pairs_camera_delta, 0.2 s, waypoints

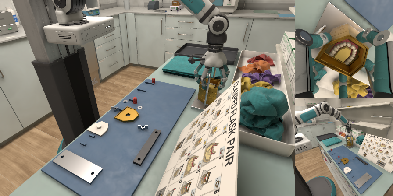R 290 -70 804, 7 85 53, 73 -40 55, 85, tips 0 -50 146, 48 -16 146, 30 41 146, -32 40 146, -50 -14 146. Base. Camera 496, -4 -84 -54

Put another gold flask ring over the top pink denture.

position x=+1 y=+1 z=+0 rotation rx=+1.3 ry=-1.0 rz=+1.5 grip=-15 thumb thumb_x=+0 thumb_y=+22 thumb_z=-6 index index_x=-32 index_y=+10 index_z=-12 middle middle_x=-27 middle_y=-21 middle_z=-11 ring ring_x=+31 ring_y=-12 ring_z=-10 little little_x=+33 little_y=-9 little_z=-9 | base forward=+0 left=+0 turn_left=+0.0
